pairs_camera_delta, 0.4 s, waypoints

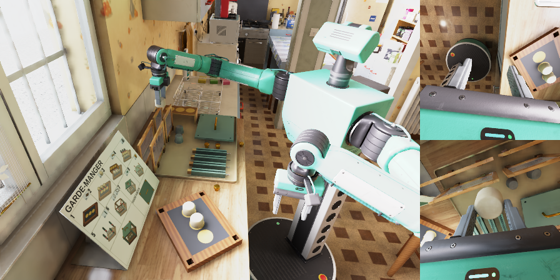R -232 -192 1230, -4 82 57, 23 -55 80, 49. L 213 191 694, -4 82 57, -97 -17 18, 63. Base. Camera 837, 4 -83 -56

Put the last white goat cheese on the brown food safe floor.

R: position x=+58 y=+83 z=-116 rotation rx=-0.4 ry=+0.1 rz=-0.2 grip=-5 | L: position x=+0 y=+1 z=+0 | base forward=+0 left=+0 turn_left=+0.0
